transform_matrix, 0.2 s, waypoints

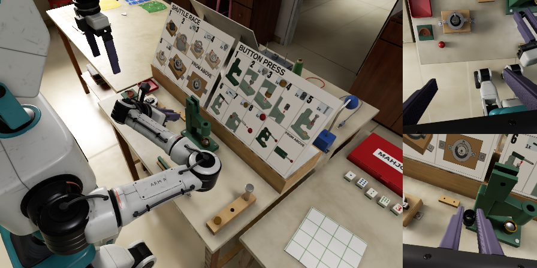R 502 35 143, 76 12 -64, 16 -99 0, 23. L 379 225 343, 0 0 -100, 0 -100 0, 128. Base. Camera 107 -556 833, 44 49 -75, 74 -67 0
right matrix: 0.631 0.163 0.758 0.502 0.105 -0.987 0.125 0.035 0.768 0.001 -0.640 0.143; gripper: 0.023
left matrix: 1.000 0.001 0.001 0.379 0.001 -1.000 -0.001 0.225 0.001 0.001 -1.000 0.343; gripper: 0.128
base: 0.000 0.000 0.000

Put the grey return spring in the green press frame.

right matrix: 0.633 0.159 0.757 0.498 0.105 -0.987 0.120 0.005 0.767 0.003 -0.642 0.158; gripper: 0.019
left matrix: 1.000 0.001 0.001 0.379 0.001 -1.000 0.000 0.225 0.001 0.000 -1.000 0.343
